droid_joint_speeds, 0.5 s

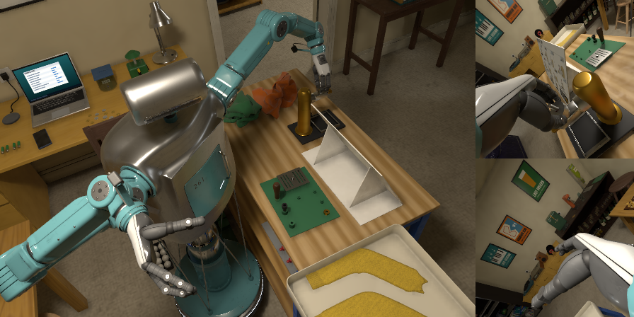R joints 31 103 24 138 -115 77 -12, 409 -357 641, 93 37 0, 35 -89 -29, 96, tips 15 -12 123, 21 106 124, 4 106 125. L joints -19 121 -63 64 -146 -74 -130, 242 672 234, 0 0 -100, -79 62 0, 27, tips 15 -27 124, 24 -68 125, 6 -68 125. Torso joints 373. Base. Camera 695 -556 1223, -42 54 -73, 85 51 -11

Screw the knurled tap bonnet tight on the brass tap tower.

[-0.01, 0.01, 0.00, -0.01, 0.00, -0.01, 0.00, 0.00, 0.000, 0.000, 0.000, 0.000, 0.000, 0.000, 0.000, 0.000, 0.000, -0.33, -0.08, 0.24, -0.32, -0.10, -0.35, -0.25, 0.88, -0.002, 0.005, 0.002, 0.001, -0.003, 0.001, -0.002, -0.003, 0.002, -0.001, 0.000, 0.000, 0.000]
